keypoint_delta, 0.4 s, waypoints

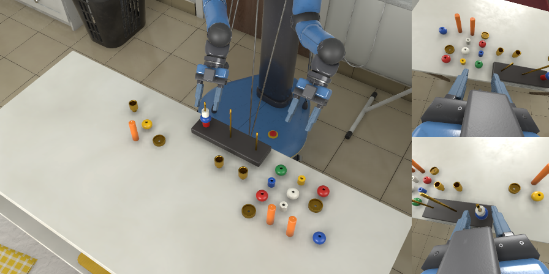R -43 1111 1018, -21 71 -67, -96 0 29, 50. L 229 1069 899, -40 71 -58, -82 0 57, 54. Camera 1217, -3 78 62, 100 4 0

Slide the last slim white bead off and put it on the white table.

R494509482501499499501500499 L500500500500500500500500500
